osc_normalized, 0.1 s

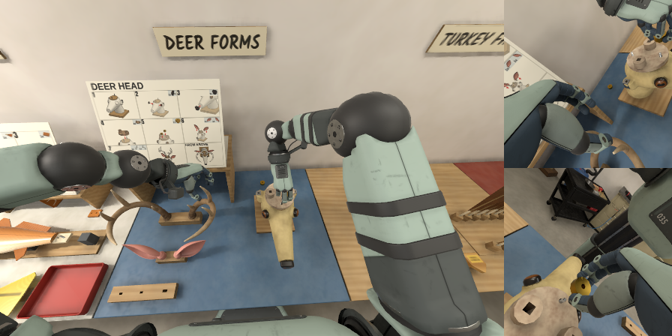R 426 -128 283, -2 -12 -99, -100 2 2, 18, tips 13 24 104, 20 55 105, 4 54 106, -8 36 47. L 411 118 353, -11 -23 -97, -90 43 0, 41, tips 13 -13 105, 20 -66 105, 5 -66 105, -8 -34 55. Base. Head -3 48. Camera 133 -4 750, 66 -4 -75, -5 -100 0

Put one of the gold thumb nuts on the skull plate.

[0.003, 0.005, -0.033, 0.000, 0.000, 0.000, 0.90, 0.000, 0.000, 0.000, 0.000, 0.000, 0.000, 0.000, 0.000, 0.000, 0.000, 0.000, 0.000, 0.002, 0.002, -0.001, 0.000, 0.000, 0.000, -0.01, 0.000, 0.000, 0.000, 0.000, 0.000, 0.000, 0.000, 0.000, 0.000, 0.000, 0.000, 0.000, 0.000, 0.000, 0.000, 0.000, 0.000]
